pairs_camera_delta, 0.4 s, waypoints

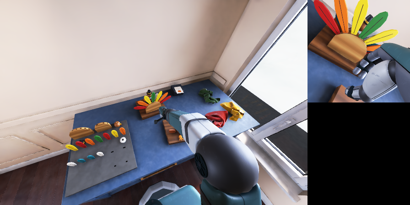R 62 109 783, 1 60 80, -17 -78 60, 28, tips 15 25 125, 21 68 125, 4 68 125. Base. Head 70 50. Camera 855, 0 -64 -77

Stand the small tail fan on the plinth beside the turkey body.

position x=+0 y=+1 z=-1 rotation rx=+0.1 ry=+0.2 rz=+0.0 grip=+1 thumb thumb_x=+0 thumb_y=+0 thumb_z=+0 index index_x=+0 index_y=+0 index_z=+0 middle middle_x=-1 middle_y=+0 middle_z=+0 | base forward=-56 left=+0 turn_left=+0.1 | head pan=-0.2 tilt=+0.0
